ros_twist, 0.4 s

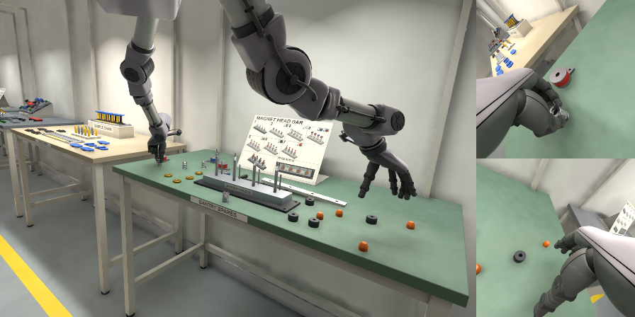R 623 8 983, 0 0 -100, 100 0 0, 96, tips 15 -12 123, 26 105 124, 5 106 125, -16 106 122, -40 102 103. L 1 782 893, 0 0 -100, 29 -96 0, 15, tips 16 -33 123, 22 -62 124, 5 -64 125, -11 -40 64, -27 -37 58. Base. Camera 58 -614 1235, 23 95 -23, 97 -23 5

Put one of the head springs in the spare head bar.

right_twist: {linear: {x: 0.000, y: 0.000, z: 0.000}, angular: {x: 0.00, y: 0.00, z: 0.00}}
right_gripper: {position: 0.096}
right_thumb: {thumb_x: 0.000, thumb_y: 0.000, thumb_z: 0.000}
right_index: {index_x: 0.000, index_y: 0.000, index_z: 0.000}
right_middle: {middle_x: 0.000, middle_y: 0.000, middle_z: 0.000}
right_ring: {ring_x: 0.000, ring_y: 0.000, ring_z: 0.000}
right_little: {little_x: 0.000, little_y: 0.000, little_z: 0.000}
left_twist: {linear: {x: 0.028, y: -0.018, z: 0.077}, angular: {x: 0.00, y: 0.00, z: -0.01}}
left_gripper: {position: 0.000}
left_thumb: {thumb_x: -0.002, thumb_y: 0.015, thumb_z: 0.006}
left_index: {index_x: 0.001, index_y: -0.007, index_z: 0.002}
left_middle: {middle_x: 0.000, middle_y: -0.007, middle_z: 0.004}
left_ring: {ring_x: 0.000, ring_y: 0.000, ring_z: -0.010}
left_little: {little_x: 0.000, little_y: 0.000, little_z: -0.006}
cmd_vel: {linear: {x: 0.000, y: 0.000}, angular: {z: 0.000}}
